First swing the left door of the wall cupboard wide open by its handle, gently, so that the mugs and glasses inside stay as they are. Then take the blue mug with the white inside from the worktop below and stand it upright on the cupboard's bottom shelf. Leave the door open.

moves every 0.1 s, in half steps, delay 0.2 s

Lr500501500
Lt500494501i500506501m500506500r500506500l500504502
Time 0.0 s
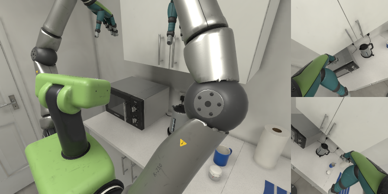C526 R524512376500600500557500582096t515488623i521606624m504606625r487607622l472604602e526531307 L455511445500600501444501417096t515512623i521394624m504394625r487393622l472396602e391532421

L500500500500500498500t500489501i500511501m500512500r500512500l500509504
L502502502500498496500t500488501i500512501m500512500r500512500
L504502502500498494500t500488500i500512500m500512500r500512500l500504502
L506502502500496492500t500488500i500511500m500512500r500512500l501506503
L506504502502494490500t500488500i500510500m500512500r500512500l501511503
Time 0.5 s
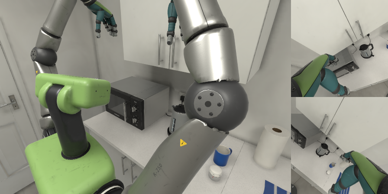C526 R524512376500600500557500582096t515488623i521606624m504606625r487607622l472604602e526531307 L455512445502600501445501417082t515501624i521406626m504405625r488405622l472404606e390532421

L508504504502494486500t500498500i500501500m500504500r500505500
L510506506500494484500t500491500i500504500m500502500r500505500l500509500
L512506506500492482500t500499500i500503500m500503500l500501500
L512508504502492480500t500497500i500505500m500505500r500504500l500504500
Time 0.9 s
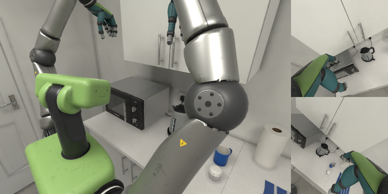C526 R524512376500600500557500582096t515488623i521606624m504606625r487607622l472604602e526531307 L457512446509600502448506415057t515489624i521417626m504418625r488418622l473414609e388533423

L514508504501490478500t500498500i500502500m500501500e479520523
L516510506501488474500t501484498i500508499m500503499e481524528
L518512508501488472500t500499500i500502500m500502500e483528532
L518512506501488472500t500495500i500504500m500504500e485530534
